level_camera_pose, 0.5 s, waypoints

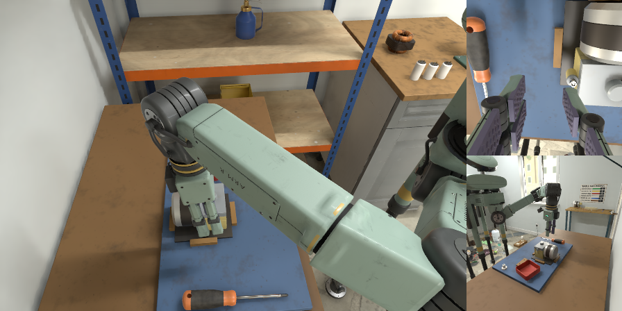R -46 492 303, 13 99 -6, -10 8 99, 36. Camera 632, 0 73 69, 100 0 0
R488623326513599494490508599036

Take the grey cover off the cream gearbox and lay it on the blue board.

R488618345500600500490500600036
